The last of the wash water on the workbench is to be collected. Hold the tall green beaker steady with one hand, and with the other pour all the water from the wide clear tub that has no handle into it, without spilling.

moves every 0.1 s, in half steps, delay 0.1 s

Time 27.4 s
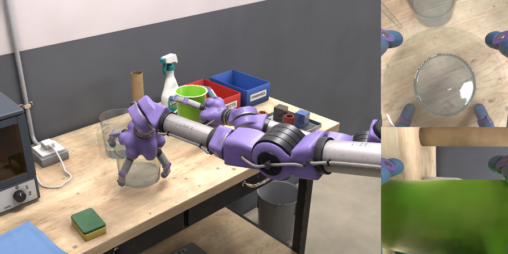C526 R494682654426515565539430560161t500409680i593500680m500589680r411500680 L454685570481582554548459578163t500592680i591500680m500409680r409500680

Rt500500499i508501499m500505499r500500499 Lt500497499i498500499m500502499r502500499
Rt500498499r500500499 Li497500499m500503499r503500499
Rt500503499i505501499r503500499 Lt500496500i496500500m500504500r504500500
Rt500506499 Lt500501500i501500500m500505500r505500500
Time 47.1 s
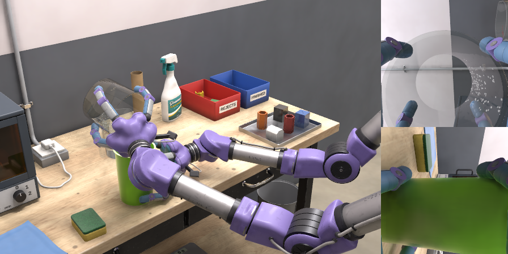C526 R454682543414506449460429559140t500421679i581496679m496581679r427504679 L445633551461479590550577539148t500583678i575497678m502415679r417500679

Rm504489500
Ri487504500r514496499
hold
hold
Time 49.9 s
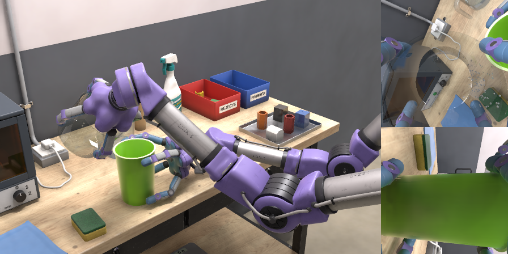C526 R460680546414506449461429559171t500407679i597499679m500597679r407501679 L433632525451565558585519550148t500582678i574497678m502415679r417500679

R539482522505498491500t500487500i513501500m500513500r487499500 L489502457495478469500
R524470513508500483500t500491501r487499500 L487506457498478470500
R512464508513500476500t500493501m500507500 L486506458499480470500r541498494
R506462504517498470500t500495500 L486506458499480470500
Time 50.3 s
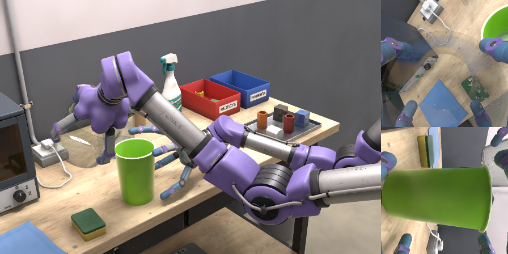C526 R466675549416518450453431554195t500393679i610500679m500610679r391500679 L430634515459576550578501563147t500582678i574497678m502415679r417500679

R498460501518498468500 L484506459501480469500
R492462497517500466500 L483506457503482468500
R488466497517500466500 L483502457505484467500
R487468495519500465500 L485500456505484467500
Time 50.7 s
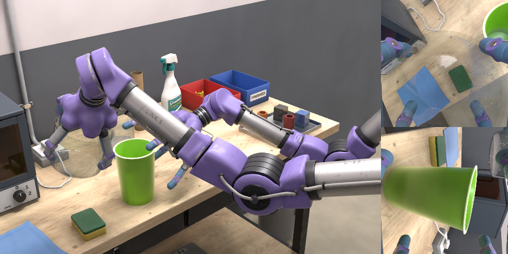C526 R465668549423544453436438546195t500390679i610500679m500610679r390500679 L427635506472584547566482573147t500582678i574497678m502415679r417500679

R486468493520500467500 L487498462505488472500
R485466491520500467500 L489498470505492476500m495543495r541497495
R483468492519500465500 L492498477503494483500
R480466489519500465500 L494498487501496488500
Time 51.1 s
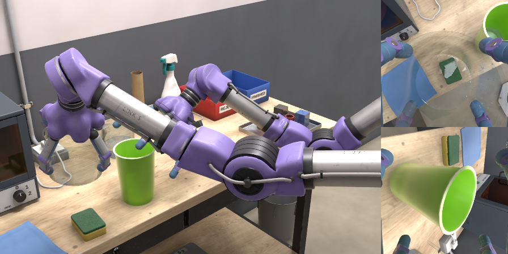C526 R462662548437568462422449537195t500390679i610500679m500610679r390500679 L426635499484586548555468577147t500582678i574496678m502415679r417500679

R481464487520502467500 L497500493502498495500
R480462485521504469500
R477462482520504467500
R477460482518504468500
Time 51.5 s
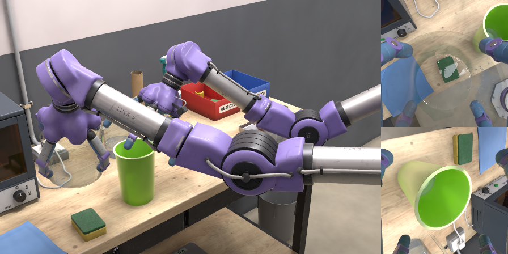C526 R458655545456586474412465533195t500390679i610500679m500610679r390500679 L425635498486586549554465577147t500582678i574496678m502415679r417500679

R480462485516502473500
R486464489514502478500 Li468503495m494543495r541497494
R492472493510502484500
R496480495507500490500
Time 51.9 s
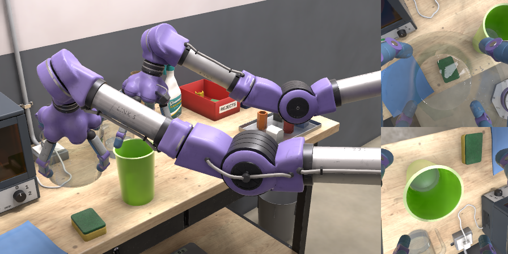C526 R456648543471594484408477531195t500390679i610500679m500610679r390500679 L425635498486586549554466577147t500582678i574496678m502415679r417500679

hold
hold
hold
hold
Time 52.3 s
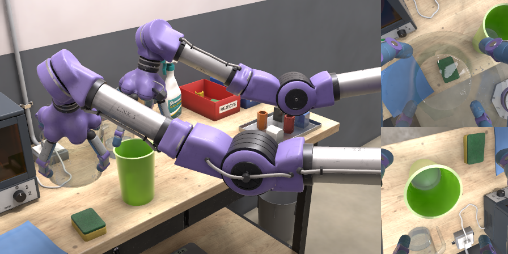C526 R456647543473595485407478531195t500390679i610500679m500610679r390500679 L425635498486586549554466577147t500582678i574496678m502415679r417500679

hold
hold
hold
Lm493543495r541496495
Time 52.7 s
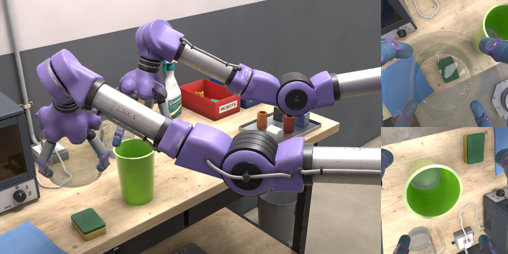C526 R456647543473595485407478531195t500390679i610500679m500610679r390500679 L425635498486586549554466577147t500582678i574496678m502415679r417500679

hold
hold
R500508500
R500518500
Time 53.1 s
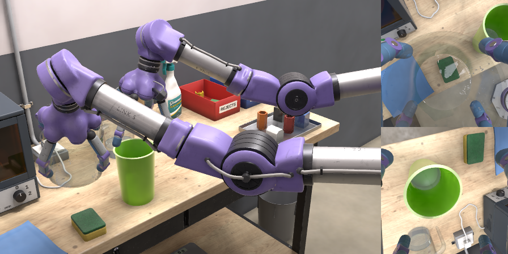C526 R456647543473595485407478531195t500390679i610500679m500610679r390500679 L425635498486586549554466577147t500582678i574496678m502415679r417500679

R501532502
R503542501
R503550501 Lr541495495
R500556500
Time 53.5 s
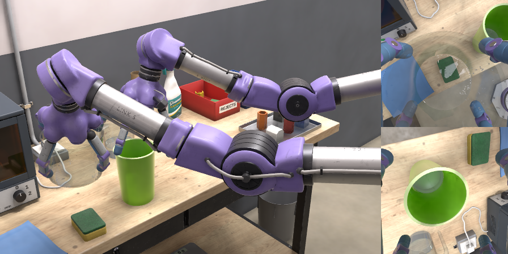C526 R456656543473595485407478531195t500390679i610500679m500610679r390500679 L425635498486586549554466577147t500582678i574496678m502415679r417500679

R500556500
R500552500
R500542500
R500532500
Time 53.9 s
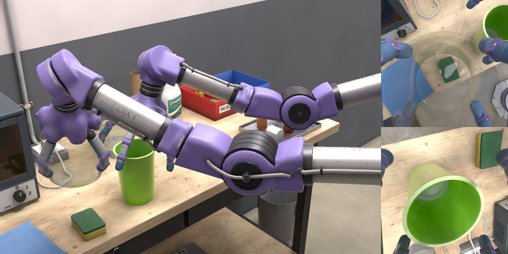C526 R456667543473595485407478531195t500390679i610500679m500610679r390500679 L425635498486586549554466577147t500582678i574496678m502415679r417500679

R500518500
R500510500
R500506500
hold
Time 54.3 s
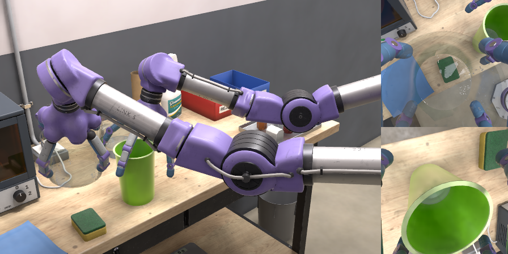C526 R456670543473595485407478531195t500390679i610500679m500610679r390500679 L425635498486586549554466577147t500582678i574496678m502415679r417500679

Lm492543495r541494495
hold
Rt500505500i495500500m500495500r505500500
hold
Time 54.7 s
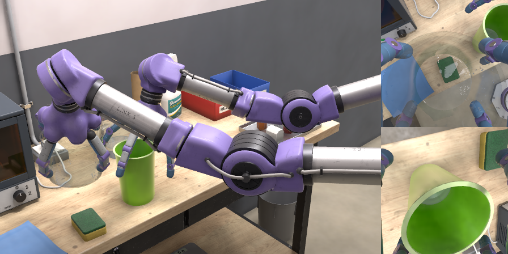C526 R456670543473595485407478531195t500391679i608500679m500609679r391500679 L425635498486586549554466577147t500581678i574496678m502415679r417499679

Rt500504500i496500500m500495500r505500500
Rt500503500i496500500m500496500r505500500
Ri496500500m500496500r505500500
Rt500503500i496500500m500496500r504500500
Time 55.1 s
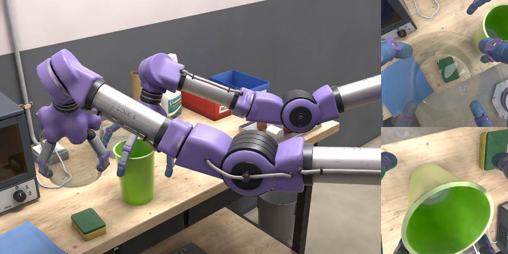C526 R456670543473595485407478531185t500397679i602500679m500602679r399500679 L425635498486586549554466577147t500581678i574496678m502415679r417499679

Rt500503500i496500500m500496500r504500500
Rt500503500i496500500m500496500r504500500
Rt500503500i496500500m500496500r504500500
Rt500503500i497500500m500496500r504500500
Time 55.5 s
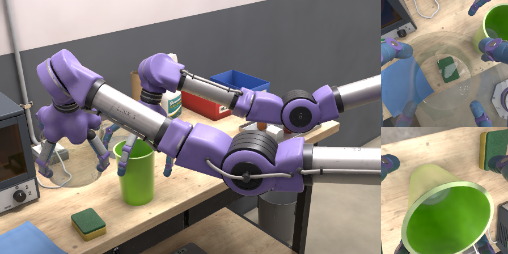C526 R456670543473595485407478531176t500401679i597500679m500597679r404500679 L425635498486586549554466577147t500581678i574496678m502415679r417499679

Rt500503500i497500500m500496500r504500500
Rt500503500i497500500m500496500r504500500
Rt500503500i497500500m500496500r504500500
Rt500504500i496500500m500496500r504500500
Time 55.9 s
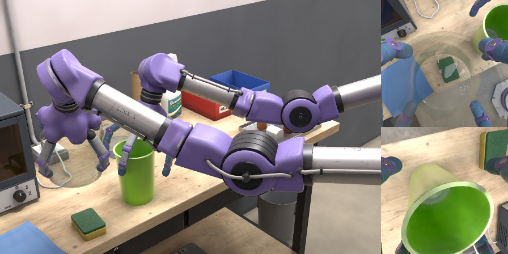C526 R456670543473595485407478531167t500405679i593500679m500592679r409500679 L425635498486586549554466577147t500581678i574496678m502415679r417499679

Rm500496500r504500500 Lm491543495r541493494
Rt500503500i496500500m500496500r505500500
Rt500503500i496500500m500496500r505500500
Rt500504500i496500500m500496500r505500500
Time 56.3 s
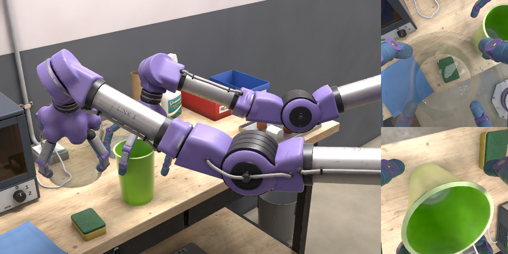C526 R456670543473595485407478531159t500409679i589500679m500587679r414500679 L425635498486586549554466577147t500581678i574496678m502415679r417499679

Ri496500500m500496500r505500500
Rt500504500i496500500m500496500r505500500
Rt500504500i496500500m500496500r505500500
Rt500504500i496500500m500496500r505500500
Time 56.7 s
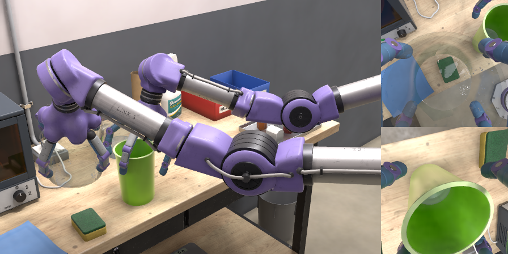C526 R456670543473595485407478531149t500414679i584500679m500583679r420500679 L425635498486586549554466577147t500581678i574496678m502414679r417499679

Rt500504500i496500500m500496500r505500500
Rt500504500i496500500m500496500r505500500
Rt500504500i496500500m500495500r505500500
Rt500504500i496500500m500495500r505500500
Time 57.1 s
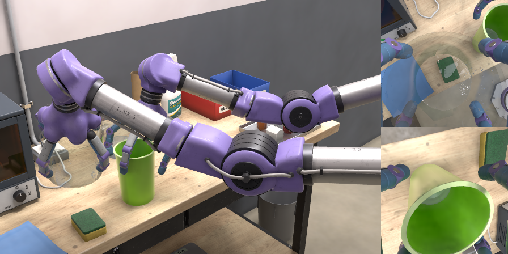C526 R456670543473595485407478531140t500419679i580500679m500578679r425500679 L425635498486586549554466577147t500581678i574496678m502414679r417499679

Rt500504500i496500500m500495500r505500500
Rt500504500i495500500m500495500r505500500
Ri495500500m500495500r505500500
Rt500503500i495500500m500495500r505500500
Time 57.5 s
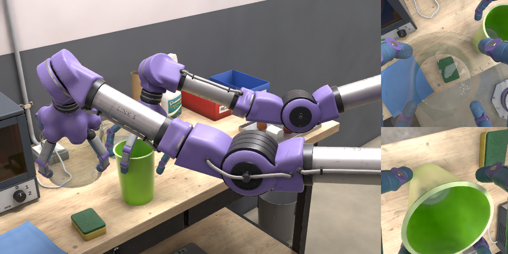C526 R456670543473595485407478531129t500424679i575500679m500572679r431500679 L425635498486586549554466577147t500581678i574496678m502414679r417499679

Rt500503500i495500500m500495500r505500500
Rt500504500i495500500m500495500r505500500 Lt500477499i469503496m490543495
Rt500504500i495500500m500495500r501500500
Rt500504500i495500500m500495500r499500500
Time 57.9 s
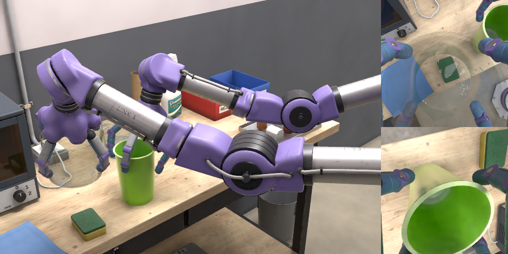C526 R456670543473595485407478531120t500428679i569500679m500567679r434500679 L425635498486586549554466577147t500581678i574495678m502414679r417499679

Rt500505500i495500500m500495500r499500500
Rt500505500i495500500m500500499
Rt500505500i495500500m500501500
Rt500501500i499500500m500498500r501500500
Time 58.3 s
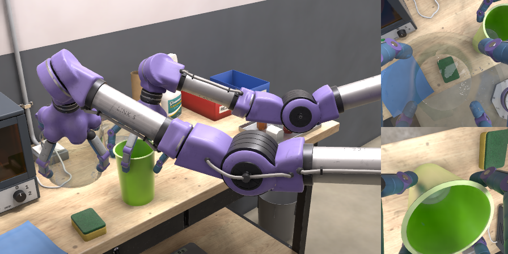C526 R456670543473595485407478531114t500432679i565500679m500566679r433500679 L425635498486586549554466577147t500581678i574495678m502414679r417499679

Rt500509498i487500498m500484498r514500498
Rt500518496i474500494m500472494r527500494
Rt500525494i465500490m500465490r535500491
hold
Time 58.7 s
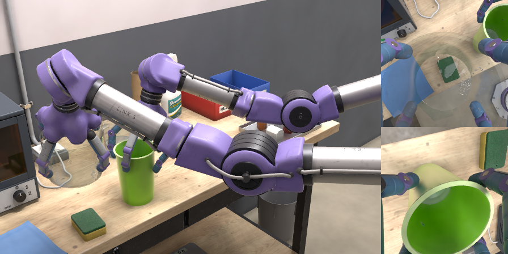C526 R456670543473595485407478531108t500435679i562500679m500562678r437500678 L425635498486586549554466577147t500581678i574495678m502414679r417499679

hold
Lr541492494
hold
hold
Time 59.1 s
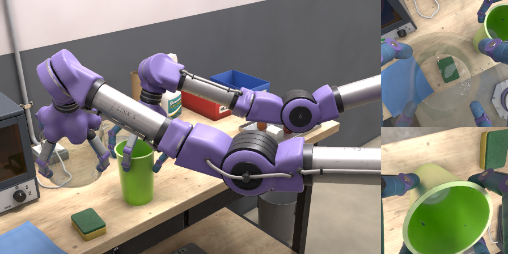C526 R456670543473595485407478530106t500435678i561500678m500561678r437499678 L425635498486586549554466577147t500580678i574495678m502414679r417499679

hold
R500492500
R501484502i469499491
R505472511
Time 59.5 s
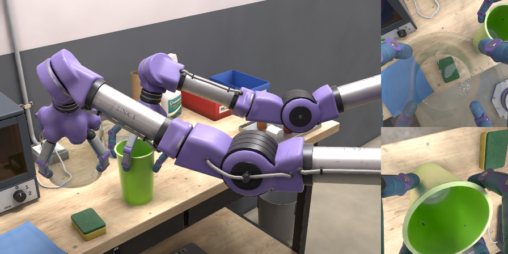C526 R456669543473595485407478530106t500435678i561500678m500561678r437499679 L425635498486586549554466577147t500580678i574495678m502414679r417499679

R511466524500502500500
R521462547500510500500
R531464569500518500500
R537470582500522500500
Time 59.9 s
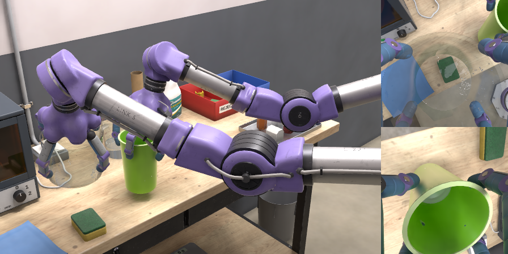C526 R460661553471595487410478537106t500435678i561500678m500561678r437499679 L425635498486586549554465577147t500580678i574495678m502414679r417499679

R536476585499526498500 L501500502
R537482586499530498500i469498492m500469492 L507508510
R539484586500534500500 L513516523
R539490586502534499500 L520526539
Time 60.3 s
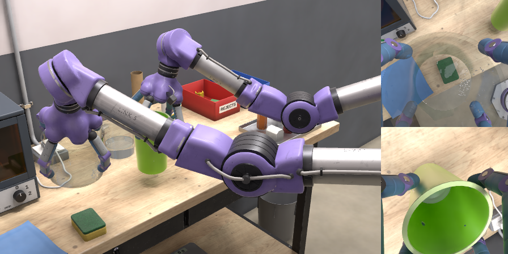C526 R468657572469595494420478556106t500435678i561500678m500561678r437499679 L427637501486586549554465577147t500580678i574495678m502414679r417499679

R539494586501536497500 L526532552499500498500
R539494586499536498500 L532542565502500495500
R538496584500536500500 L535544572506500493500
R537498582500538500500 L539546577508500488500t500478499m489544494r541491494
